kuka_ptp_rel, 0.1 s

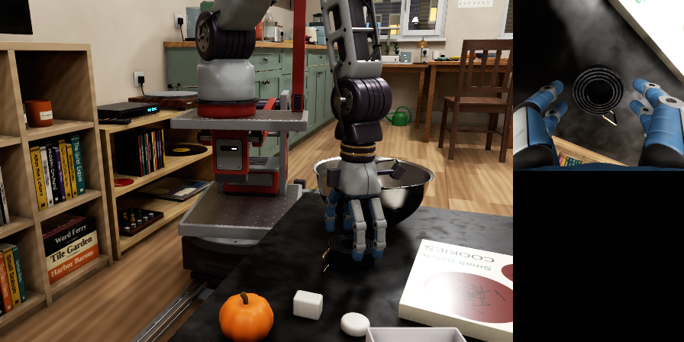R joints -38 52 111 1 17 17, 717 312 499, 0 0 -100, 94 34 0, 102, tips 19 -59 147, 18 59 147, -18 59 147, -18 -59 147. Torso joints 187. Base. Camera 1446 229 827, -95 -12 -27, -13 99 0

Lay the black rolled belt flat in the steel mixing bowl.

PTP_REL {A1 -0.05, A2 0.89, A3 -0.32, A4 -0.08, A5 -0.57, A6 0.13}
GRIP(101.2)
